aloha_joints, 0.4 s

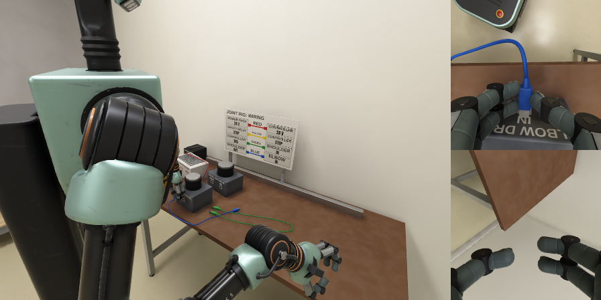R joints -23 17 130 -4 -57 5, 470 -310 236, 78 -14 -61, 62 24 75, 23, tips 0 -20 129, 12 19 131, -12 20 131. L joints -37 52 118 43 -70 -46, 263 388 88, 3 -4 -100, -38 92 -4, 9, tips 0 12 144, 12 -14 146, -12 -14 146. Torso joints 885. Base. Camera 58 -528 717, 42 82 -38, 89 -45 2
[-0.639, 0.905, 2.055, 0.745, -1.229, -0.796, 0.07, 0.000, 0.012, 0.144, 0.012, -0.014, 0.146, -0.012, -0.014, 0.146, -0.394, 0.291, 2.268, -0.071, -0.994, 0.079, 0.18, 0.000, -0.020, 0.129, 0.012, 0.019, 0.131, -0.012, 0.020, 0.131, 0.885, 0.000, 0.000, 0.000]

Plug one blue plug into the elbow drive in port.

[-0.597, 0.767, 1.969, 0.661, -1.239, -0.913, 0.00, 0.000, -0.013, 0.130, 0.012, 0.008, 0.136, -0.012, 0.008, 0.137, -0.395, 0.290, 2.268, -0.072, -0.992, 0.079, 0.18, 0.000, -0.020, 0.129, 0.012, 0.019, 0.131, -0.012, 0.020, 0.131, 0.885, 0.000, 0.000, 0.000]
